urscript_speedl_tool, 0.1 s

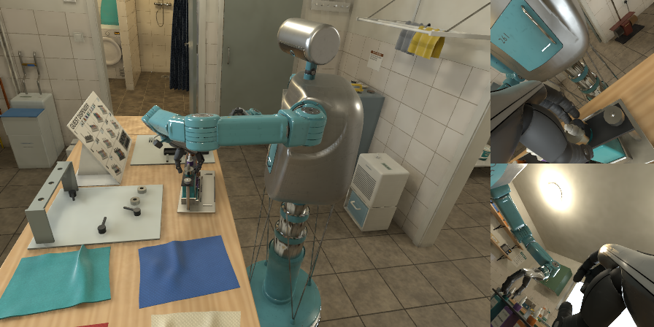R -21 536 1282, -51 37 -77, -21 -93 -31, 22, tips 17 21 106, 17 72 108, 6 44 74. L -162 588 959, 0 100 0, -95 0 -30, 43, tips 15 -18 125, 24 -76 125, 6 -76 125. Base. Camera 740, 4 49 87, 100 -8 0

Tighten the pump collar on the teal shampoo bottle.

speedl(in_tool([0.000, 0.000, 0.000, 0.00, 0.00, 0.00]), a=5) # right
rq_move(196) # right
set_thumb([0.000, 0.000, 0.000]) # right
set_index([0.000, 0.000, 0.000]) # right
set_middle([0.000, 0.000, 0.000]) # right
speedl(in_tool([0.000, 0.000, 0.000, 0.03, -0.08, -1.77]), a=5) # left
rq_move(141) # left
set_thumb([0.000, 0.000, 0.000]) # left
set_index([0.000, 0.000, 0.000]) # left
set_middle([0.000, 0.000, 0.000]) # left
set_base([0.000, 0.000, 0.00])
